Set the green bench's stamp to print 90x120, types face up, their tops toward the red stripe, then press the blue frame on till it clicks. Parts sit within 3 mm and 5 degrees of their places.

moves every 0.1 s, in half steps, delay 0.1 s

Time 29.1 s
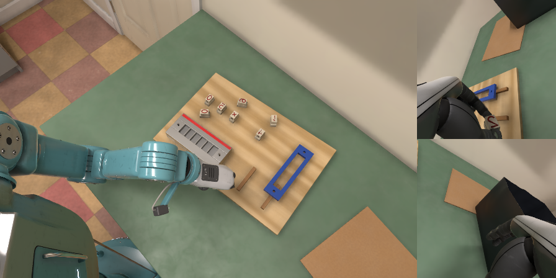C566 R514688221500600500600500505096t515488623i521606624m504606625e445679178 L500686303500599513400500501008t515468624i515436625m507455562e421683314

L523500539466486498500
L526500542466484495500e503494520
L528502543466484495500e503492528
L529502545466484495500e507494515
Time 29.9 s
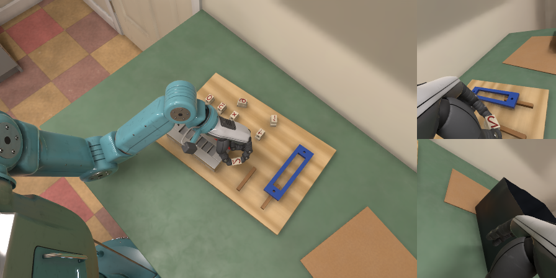C566 R514688221500600500600500505096t515488623i521606624m504606625e445679178 L512687319508593463402500479008t515468624i515436625m507455562e425681317

L535504550467484491500
L535510550469486489500
L532516548472486489500
L525526538477488492500
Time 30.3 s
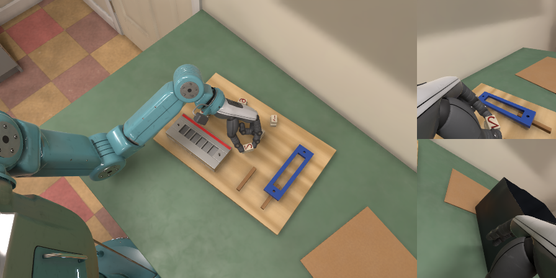C566 R514688221500600500600500505096t515488623i521606624m504606625e445679178 L519687329519580443405500469008t515469625i515436625m507455562e430680318

L517532525486492495500
L510524513494496497500
L504510504499498499500
L500500500
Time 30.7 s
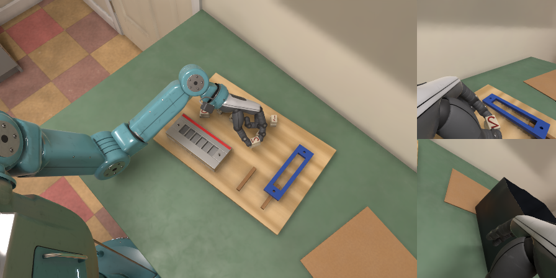C566 R514688221500600500600500505096t515488623i521606624m504606625e445679178 L524692334526572435407500464008t515469625i515436625m507455562e432679319

hold
L500502500
L500520500
L500536500
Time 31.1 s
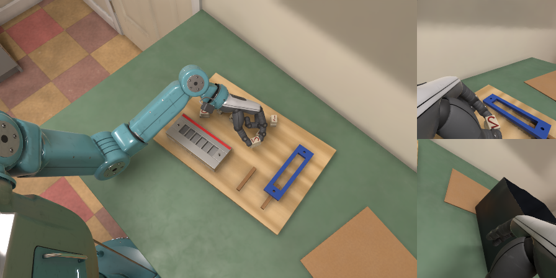C566 R514688221500600500600500505096t515488623i521606624m504606625e445679178 L524693335526572435407500463008t515469625i515436625m507455562e432679318

L499544499
L499544499
L501544499503500500500e485502507
L500542500e485500510
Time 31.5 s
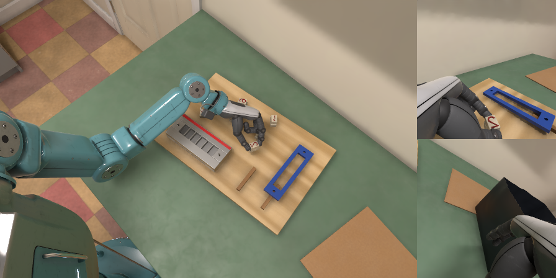C566 R514688221500600500600500505096t515488623i521606624m504606625e445679178 L524701334526572435407500463008t515469625i515436625m507455562e430680317

L500532500t501484495
L500518500
L500508500
hold
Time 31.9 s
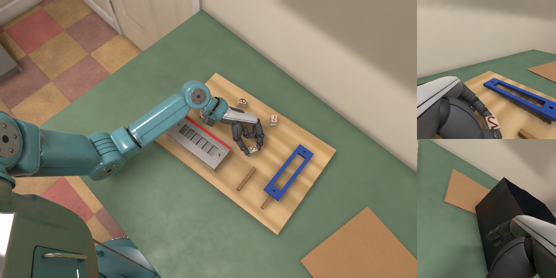C566 R514688221500600500600500505096t515488623i521606624m504606625e445679178 L524708334526572436407501463008t515469625i515436625m507455562e429680318

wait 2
Lt500492498i501508498
Lt501500500i500501500
Lt500501500i500499500
Lt500501500i500499500
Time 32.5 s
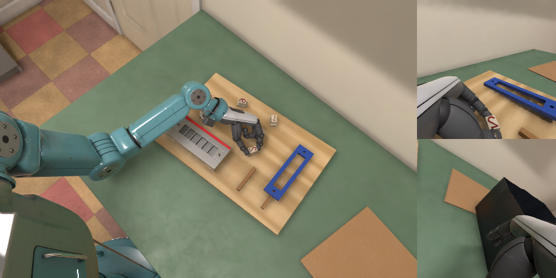C566 R514688221500600500600500505096t515488623i521606624m504606625e445679178 L524708334526572436407501463010t515470625i515435626m507455562e429680318

Lt500502500i500498500
Lt500503500i500498500
Lt500509500i500492500m500501504
Lt500513500i500487500m500501506
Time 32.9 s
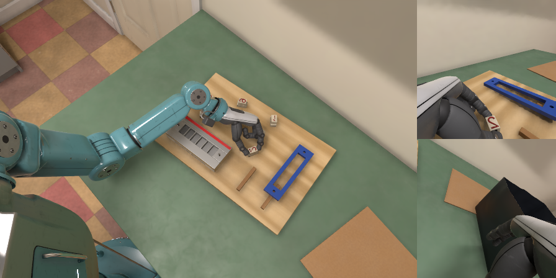C566 R514688221500600500600500505096t515488623i521606624m504606625e445679178 L524708334526572436407501463014t515473625i515433626m507455562e429680318

Li500490500m500500506
Lm499500506
Lm499500506
hold
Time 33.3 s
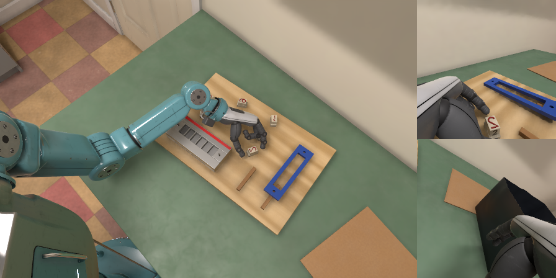C566 R514688221500600500600500505096t515488623i521606624m504606625e445679178 L524708334526572436407501463031t515484625i515422626m506456570e429680318

hold
hold
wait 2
L500476500
L500450500501500501500
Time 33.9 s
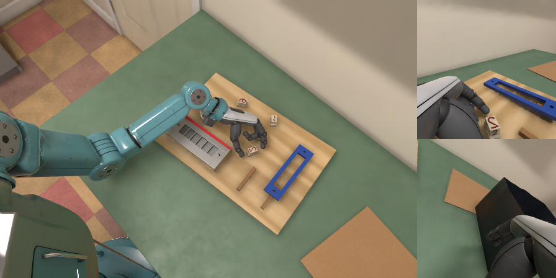C566 R514688221500600500600500505096t515488623i521606624m504606625e445679178 L524708334526572436407501463031t515485625i515421626m506456574e429680318

L501438499510500504500
L503442497517500508500m500500501
L503460494524500509500
L503480494528500511500
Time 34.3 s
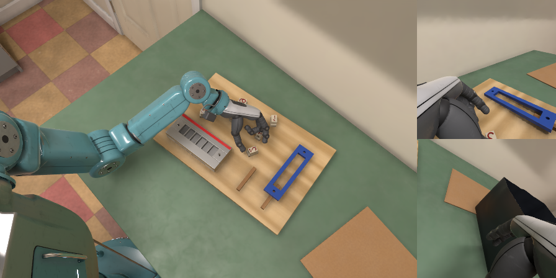C566 R514688221500600500600500505096t515488623i521606624m504606625e445679178 L524696334523579443407501463031t515485625i515421626m506456574e429679321

L501494496527500512500
L501496499526500511500
L501498499521500510500
L501498499517500508500
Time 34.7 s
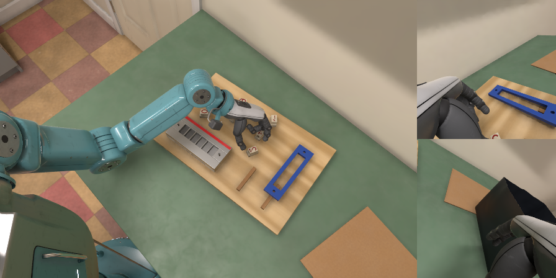C566 R514688221500600500600500505096t515488623i521606624m504606625e445679178 L524695334516590460407500463031t515485625i515421626m506456574e431678322

L500500500510500504500
hold
hold
hold
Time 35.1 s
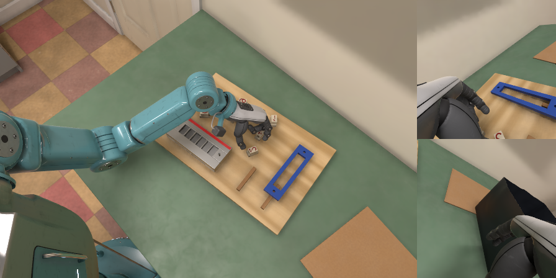C566 R514688221500600500600500505096t515488623i521606624m504606625e445679178 L524695334514593465407500463031t515485625i515421626m506456574e431678322

L499510501506502503500t500494500i500506500
L497520503514502505500t501491499i501509499m500500499
L499528501520502508500t500498500i500502500m501500500
L500532497520502508500t500495499i500506499
L501536496514500505500t500501500i500499500
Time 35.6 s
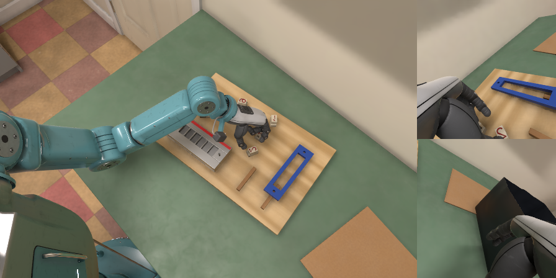C566 R514688221500600500600500505096t515488623i521606624m504606625e445679178 L523699335509596475407500464023t515479624i515427625m506457574e430678322

L501536493
L501530493503500500500i500498500m499500500
L503522494
L503512497
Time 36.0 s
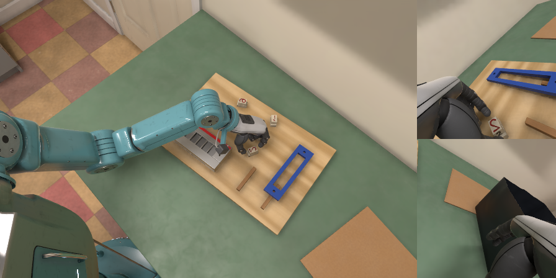C566 R514688221500600500600500505096t515488623i521606624m504606625e445679178 L524706334508598480407500464023t515479624i516427625m507456574e429679321

hold
hold
hold
Lt500495500i500504500
hold
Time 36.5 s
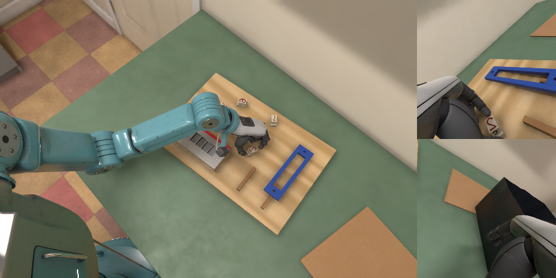C566 R514688221500600500600500505096t515488623i521606624m504606625e445679178 L524707334508598480407500464023t515480624i516427625m506457574e429679320

Lt500495500
Lt500496500i500504500
Lt500496500
Lt500496500i500504500
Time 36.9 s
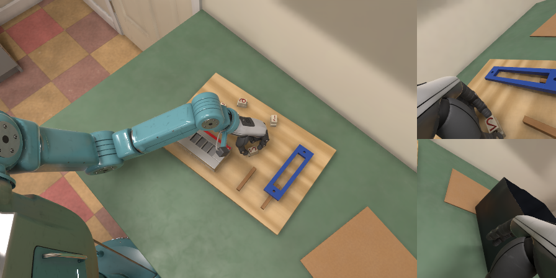C566 R514688221500600500600500505096t515488623i521606624m504606625e445679178 L524707334508598480407501464015t515473624i516432625m506457574e429679320

Lt500496500i500504500
Lt500496500
Lt500501500
Lt500495499i500505499m500500499
Lt501489497i501510497m500500497
Lt501484495i502514495
Lm500500497
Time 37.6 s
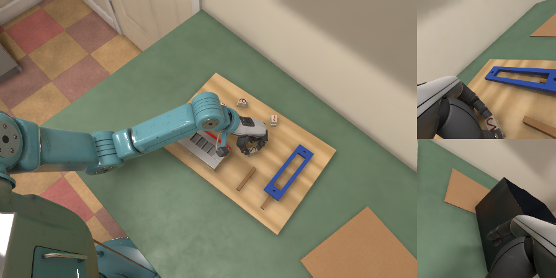C566 R514688221500600500600500505096t515488623i521606624m504606625e445679178 L524707334508598480407501464009t515470624i516436625m506457573e429679320

Lt501485495i502514495m500500497
Lm500500497
Lm500500497
Lm500500497
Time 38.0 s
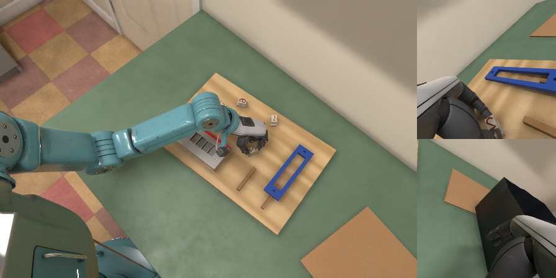C566 R514688221500600500600500505096t515488623i521606624m504606625e445679178 L524707334508598480407501464007t515468624i516436625m506456569e429679320

hold
Lm500500497
L500488500
L500468500
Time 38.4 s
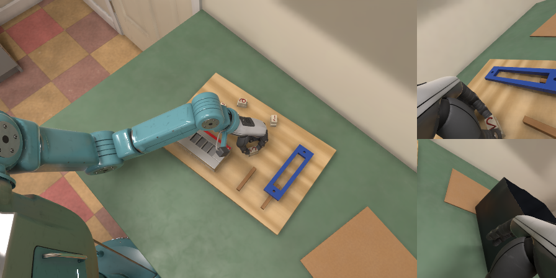C566 R514688221500600500600500505096t515488623i521606624m504606625e445679178 L524707334508598480407500464007t515468624i516436625m506456565e429679320

L500448500i502515496m500499498
L500440500
L487442504499496501500
L465450511499488501500
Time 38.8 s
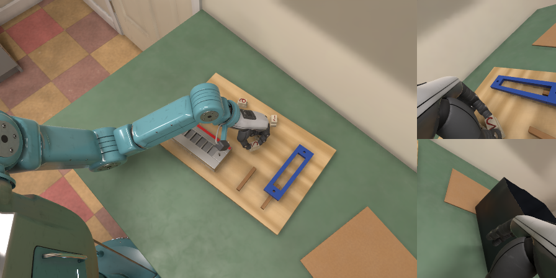C566 R514688221500600500600500505096t515488623i521606624m504606625e445679178 L524696334508598480407501464008t515468624i516436625m506455563e431678322

L438464518500480500500
L411480526501470501500e442520485
L394492529500464503500
L389498529499464501500
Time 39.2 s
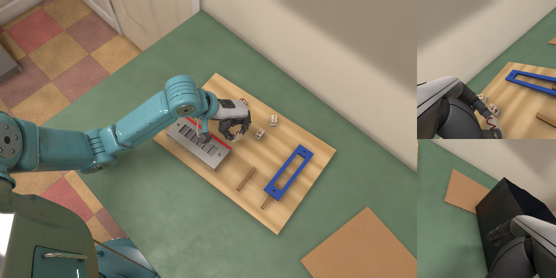C566 R514688221500600500600500505096t515488623i521606624m504606625e445679178 L509689338511598482414500448008t515468624i516436625m506455563e424680322

L392504529499464501500
L393510530500464503500e408506483
L408518523501470501500e408498492
L434528517501480501500e421494493
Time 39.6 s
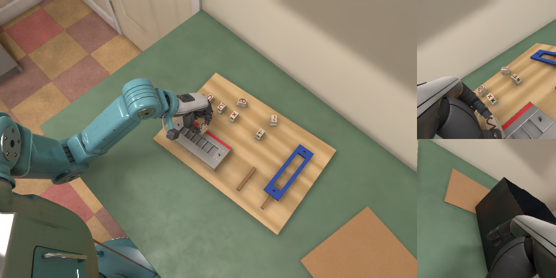C566 R514688221500600500600500505096t515488623i521606624m504606625e445679178 L487690344516598485431500428008t515468624i516436625m506455563e406683317

L461528509500488503500e448494497
hold
L496504501
hold
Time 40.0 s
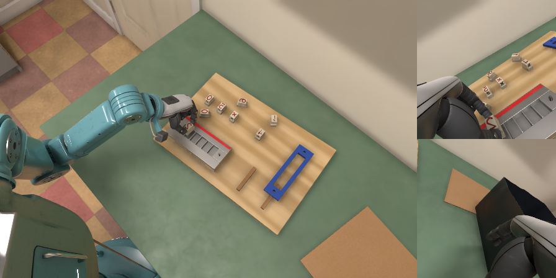C566 R514688221500600500600500505096t515488623i521606624m504606625e445679178 L480695346516598486436500423008t515468624i516436625m506455563e394682316

L500500500
L501506499501498499500
L500514497501496496500e483498495
L497520497501496496500e476494499
L499518499e479492505
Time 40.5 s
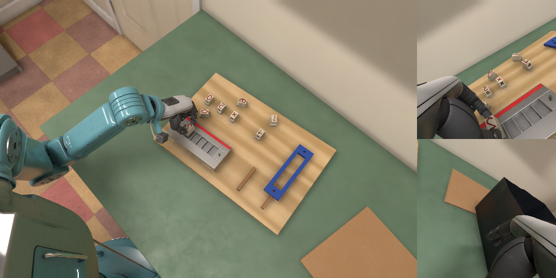C566 R514688221500600500600500505096t515488623i521606624m504606625e445679178 L480696346518598487438501422008t515468624i516436625m506455563e391681315

L500516500e486494506
L500512500e492498503
L500510500e496500499
L500510500e499500496
